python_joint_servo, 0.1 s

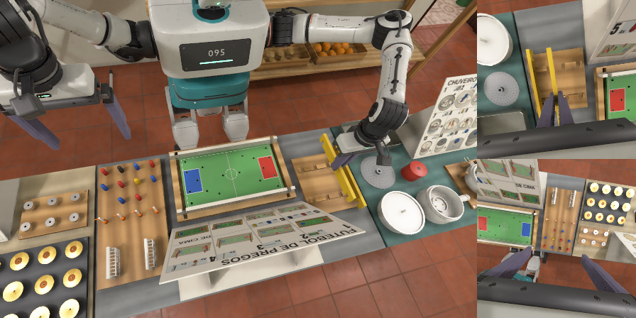R joints -21 137 46 85 -46 106 -151, 404 -314 292, 0 0 -100, 0 -100 0, 128. L joints 122 52 -118 91 109 -87 35, 490 322 77, 1 0 -100, 1 -100 0, 9. Torso joints 256. Base. Camera 732 -116 747, -43 18 -89, 23 97 8
right.servo_j([-0.366, 2.395, 0.807, 1.485, -0.807, 1.842, -2.630])
right.gripper.move(0.128)
left.servo_j([2.133, 0.902, -2.068, 1.592, 1.899, -1.523, 0.603])
left.gripper.move(0.009)
torso.move(0.256)
base.move(0.000, 0.000, 0.000)

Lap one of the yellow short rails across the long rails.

right.servo_j([-0.366, 2.397, 0.808, 1.482, -0.806, 1.844, -2.631])
left.servo_j([2.169, 0.914, -2.063, 1.705, 1.915, -1.527, 0.699])
left.gripper.move(0.000)
torso.move(0.255)
